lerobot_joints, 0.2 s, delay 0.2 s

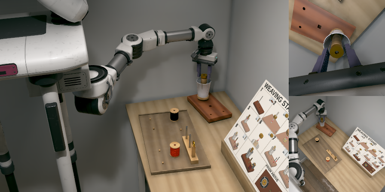R joints -61 101 98 57 77 89 -43, 801 353 1001, 0 0 -100, -74 67 0, 40. Torso joints 681. Base. Camera 208 -1185 1857, 16 85 -51, 98 -21 -4
{"j1.pos": -60.6, "j2.pos": 100.8, "j3.pos": 98.5, "j4.pos": 57.2, "j5.pos": 76.5, "j6.pos": 88.8, "j7.pos": -43.4, "grip.pos": 36, "t1.pos": 680.7, "forward.pos": 0.0, "left.pos": 0.0, "turn_left.pos": 0.0}

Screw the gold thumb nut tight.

{"j1.pos": -60.7, "j2.pos": 99.9, "j3.pos": 97.0, "j4.pos": 57.3, "j5.pos": 78.0, "j6.pos": 89.5, "j7.pos": -43.8, "grip.pos": 33, "t1.pos": 682.0, "forward.pos": 0.0, "left.pos": 0.0, "turn_left.pos": 0.0}
